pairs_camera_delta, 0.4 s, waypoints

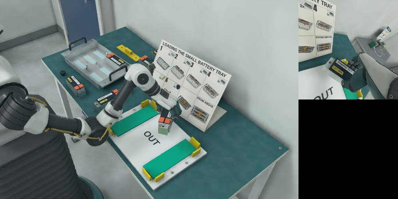R 78 57 1247, 2 72 70, 97 15 -19, 42, tips 16 17 124, 20 75 125, 4 75 125, -13 74 122, -27 72 109. Base. Camera 1104, -1 -72 -70

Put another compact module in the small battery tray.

position x=-21 y=-27 z=+24 rotation rx=+0.1 ry=-5.7 rz=-5.4 grip=-15 thumb thumb_x=-1 thumb_y=+31 thumb_z=-9 index index_x=+0 index_y=-17 index_z=-4 middle middle_x=+0 middle_y=-8 middle_z=-2 ring ring_x=+1 ring_y=-4 ring_z=-1 little little_x=+0 little_y=-1 little_z=+0 | base forward=+0 left=+0 turn_left=+0.0
